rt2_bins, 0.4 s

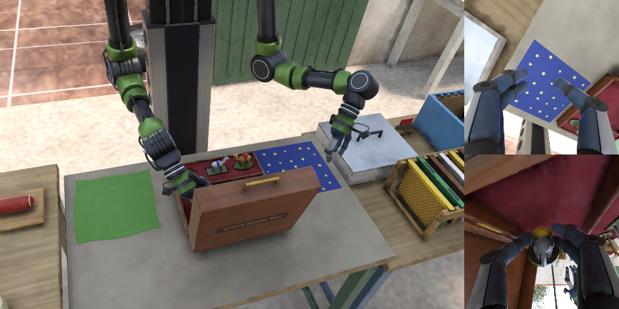R 509 -52 56, 17 64 -75, -97 26 0, 27, tips 0 -22 145, 12 23 146, -12 22 147. L 483 370 134, 9 0 -100, 50 -87 5, 40, tips 0 29 145, 12 -28 147, -12 -28 147. Base. Camera 1184 -293 985, -65 28 -71, 32 94 9

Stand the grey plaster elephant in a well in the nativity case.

0 123 127 131 128 128 128 230 128 128 128 128 128 127 128 127 128 128 128 128 128 128 128 174 128 128 128 128 128 128 128 128 128 128 128 128
